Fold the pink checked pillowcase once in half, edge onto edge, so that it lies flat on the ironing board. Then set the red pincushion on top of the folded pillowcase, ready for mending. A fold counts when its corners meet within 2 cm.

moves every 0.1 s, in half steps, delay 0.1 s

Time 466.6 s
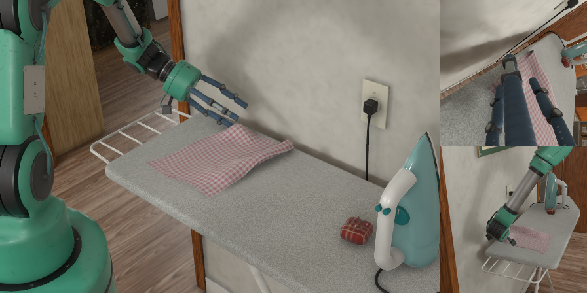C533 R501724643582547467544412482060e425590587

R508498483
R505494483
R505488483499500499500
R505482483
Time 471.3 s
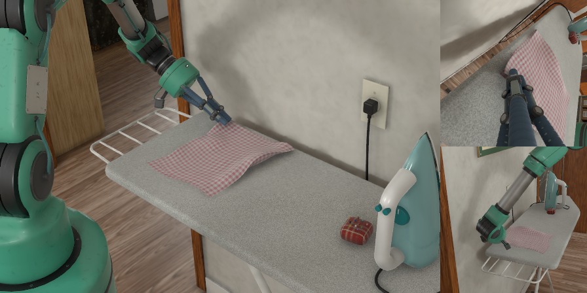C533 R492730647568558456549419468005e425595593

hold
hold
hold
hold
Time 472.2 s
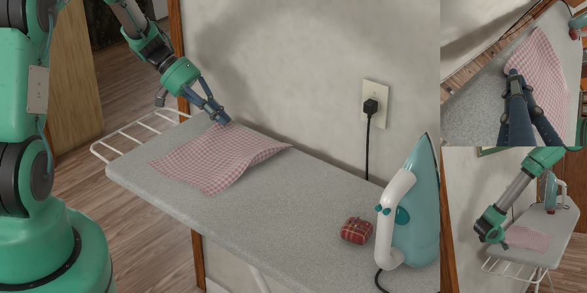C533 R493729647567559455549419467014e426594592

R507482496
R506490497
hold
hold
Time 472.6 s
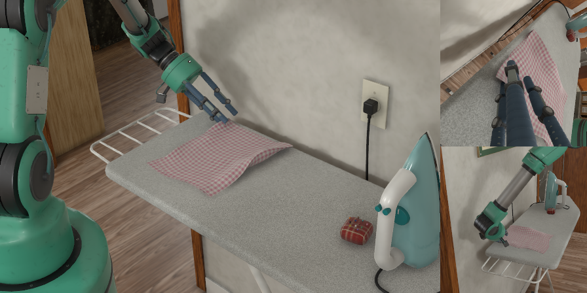C533 R494727646567559455549419467036e426593591

R497498503
R485496513
R471492522501500501500
R462480516507498513500
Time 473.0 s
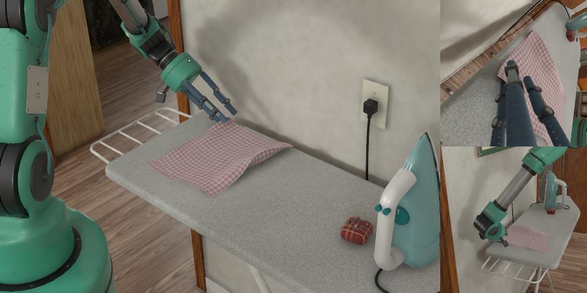C533 R492726648567559455549419467036e424593592

R462464505515496522500
R469454492520494531500
R476458485523492536500
R487466482519494532500
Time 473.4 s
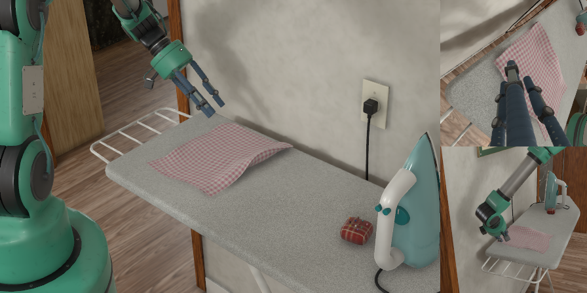C533 R484719648557574465563433461036e424575579

R491474486515496525500
R494488494
R499492496503500506500
Re501506496
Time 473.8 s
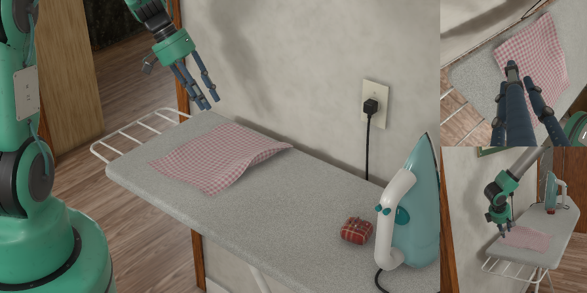C533 R482714646546585474573447458036e425568571

hold
hold
R488506483503500506495
R475512462507500515487
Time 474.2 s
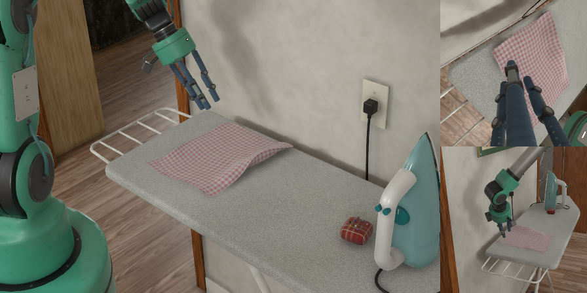C533 R482714646546585474574447458036e425568571

R464516443512500522500
R458522434515500525480
R455522431516498527500
R456520433513498527494
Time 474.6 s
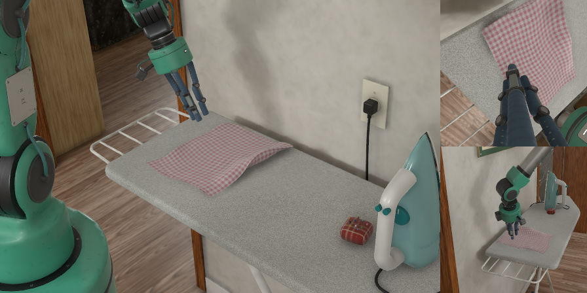C533 R475718635533592481580462454016e425561560

R458522437513500527500
R458522440512500525500
R462520441512500522497
R465518447512500522490e505486455
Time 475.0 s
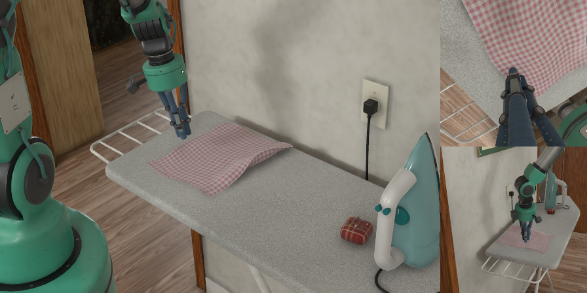C533 R466723621516598492586482452010e426555547

R468516452510500521500e505490460
R474516461507500515500e505494472
R485522478504500510500e507502493
R496528493
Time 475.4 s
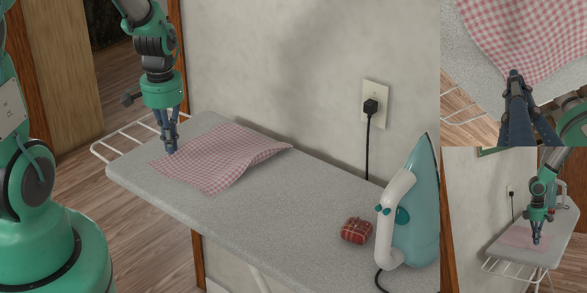C533 R459727610502600499588498452002e427552539

R500524500
R500516500
R500508500
R500506500
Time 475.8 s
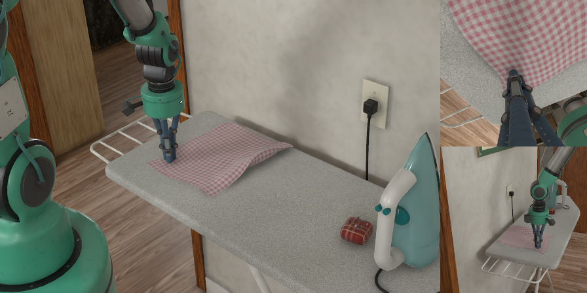C533 R459732609500600500588500452002e428554541

hold
hold
R493502499
R489502497
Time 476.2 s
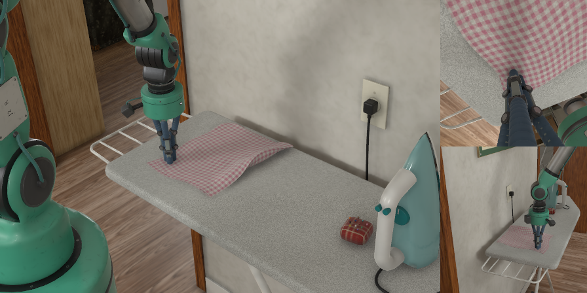C533 R458733609500600500588500452002e428555541

R486502495
R487502493
R487502493
R487502493
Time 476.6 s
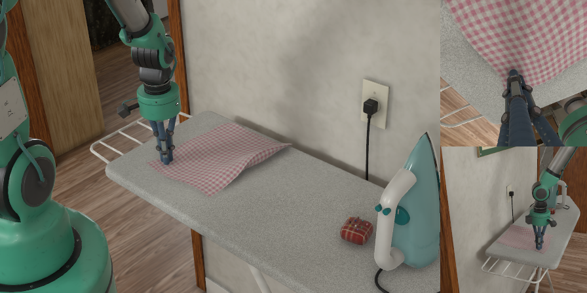C533 R456733609500600500588500452002e427554540

R490502496
R496500499
R499494499
R499488499
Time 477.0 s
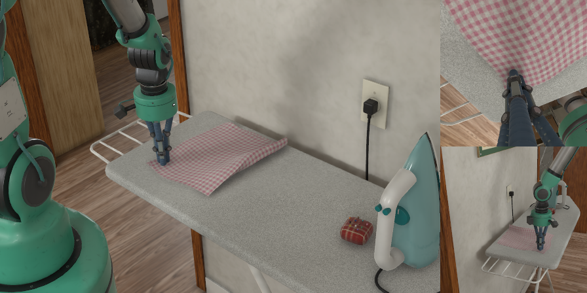C533 R454732608500600500588500452002e426554540

R500478500496500496500
R500468503491500492500
R499458501488500489500
R499450501487500487500
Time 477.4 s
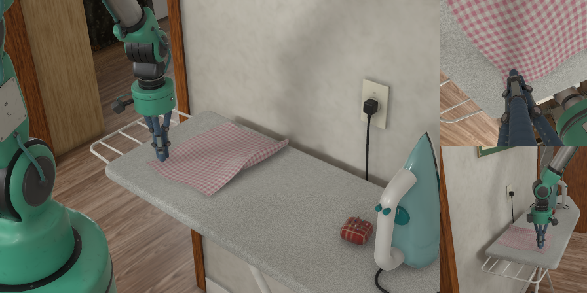C533 R454727608504600496587495452002e423551538

R499454501487500487500
R500466503490500490500
R500482500494500494500
hold
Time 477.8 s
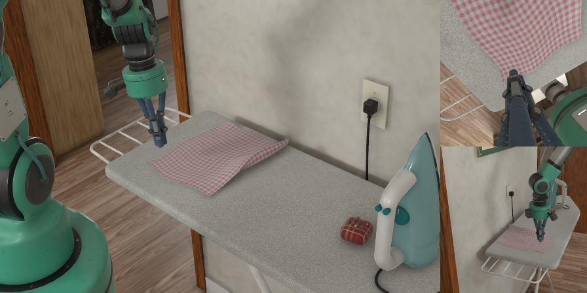C533 R454719608512599489587484453002e420549537

hold
hold
R518490487500500500510
R539476474500502500500
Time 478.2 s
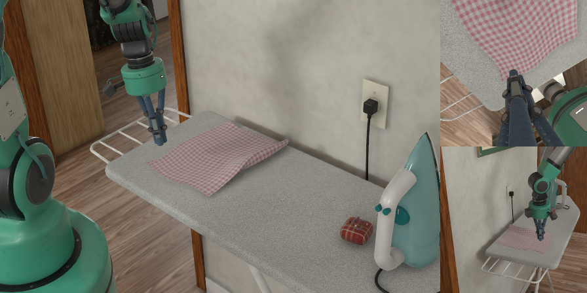C533 R455717607513598488587483453002e420548536

R562462459499504499500
R577454449499504499513
R591454440500506497500
R599458435499506496510
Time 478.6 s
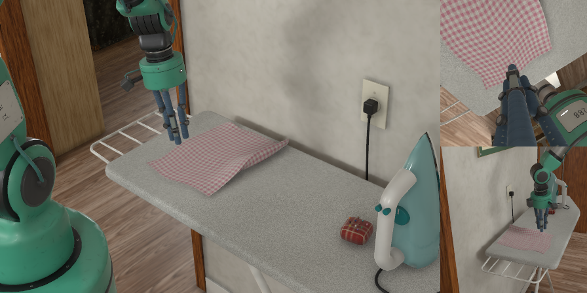C533 R469710598512599488585483450021e423545529

R604468433499506496500
R605480429497506497512
R608490429496506496500
R609498433497508494514
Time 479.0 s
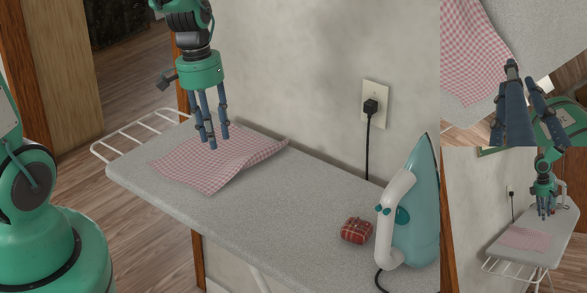C533 R491704584513598487583483447043e427541520

R612504433497508494500
R612506433497508494513
R611508434498506493500
R608510432498506493507
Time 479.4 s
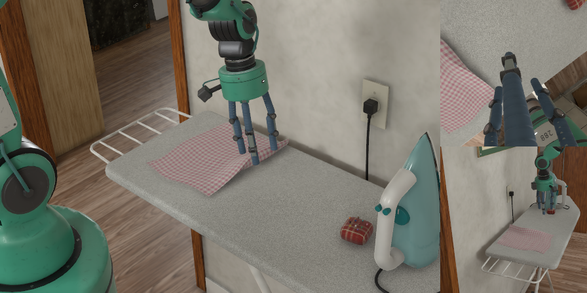C533 R515705569514598486579481442067e436543519

R605512429499506496500
R603512428499504496500
R598514422
R589518419499502496500
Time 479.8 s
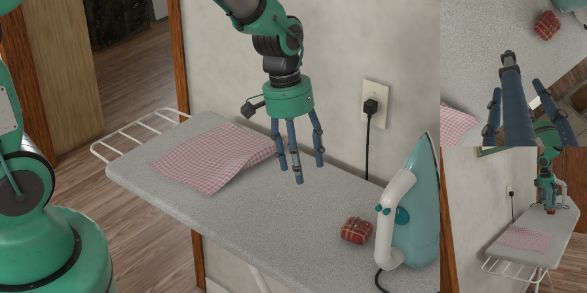C533 R538707554515598485577479439074e448545517

R584522422
R575524428
R561524442
R545518460
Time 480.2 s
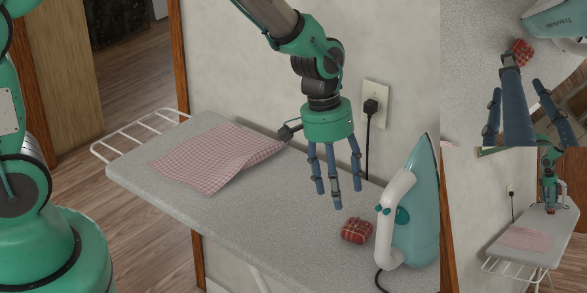C533 R555712538515598485576479439074e459549513

R525508477
Re496514499
R500500500
hold
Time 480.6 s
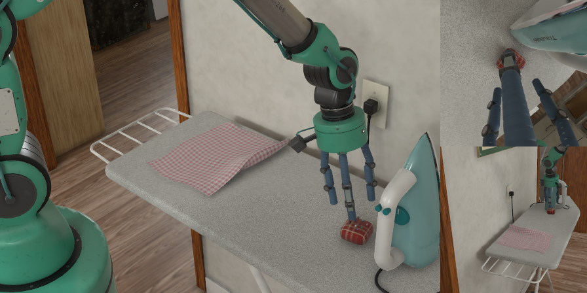C533 R559714533516598485576478439074e463552512

hold
hold
hold
R501498501
hold
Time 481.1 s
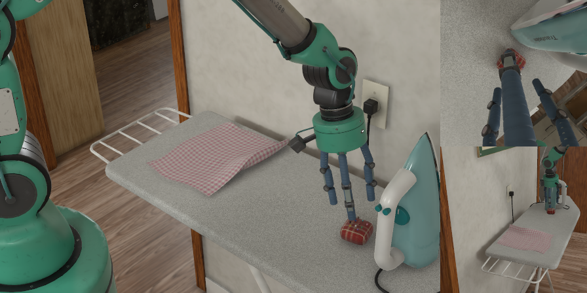C533 R560714534516597485576478439074e463552512

hold
hold
R506522497
R513546493
R513558490
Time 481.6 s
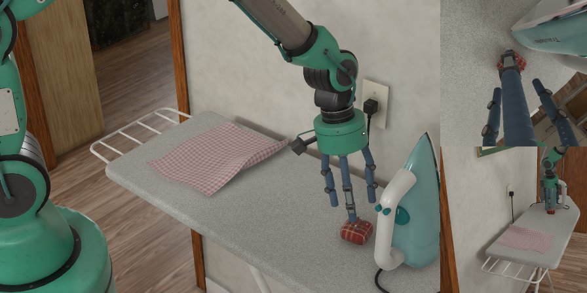C533 R561717533516597485576478439074e464553512

R510554490
R507546493
R507534496
R503516497
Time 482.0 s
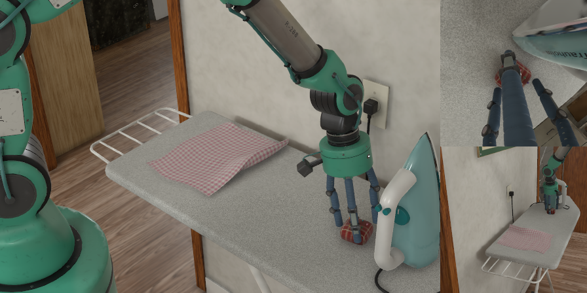C533 R563729531516598485576478439074e473560514

hold
R499500499
R497500500500500500466
hold
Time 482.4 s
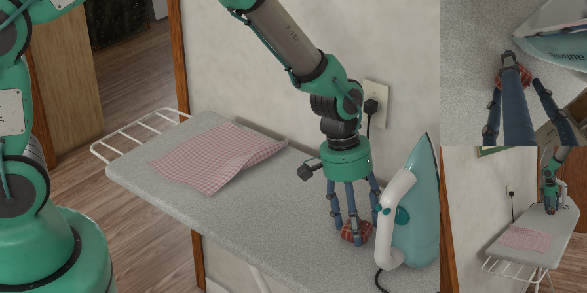C533 R563730531516598485576478439074e473561514

hold
hold
hold
hold
hold
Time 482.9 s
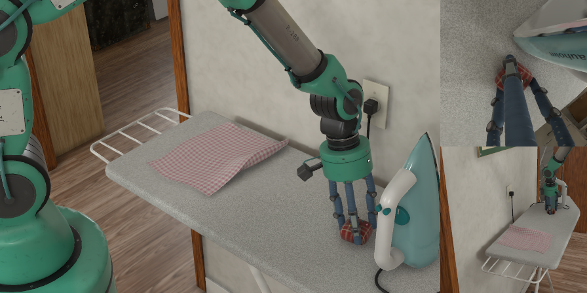C533 R563730531516597485576478439047e473561514

hold
R500496500
R493478507500500500497
R486456514
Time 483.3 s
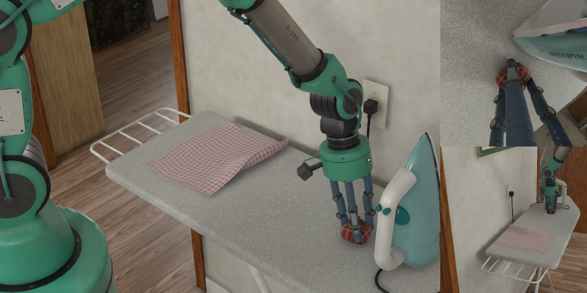C533 R562728532516597485576478439042e472559514

R482446516
R486452514
R492472509
R497490503
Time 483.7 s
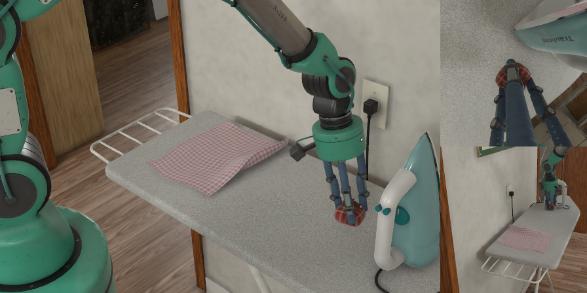C533 R559718535516597485576478439041e465554513

R500500500
hold
hold
hold
hold
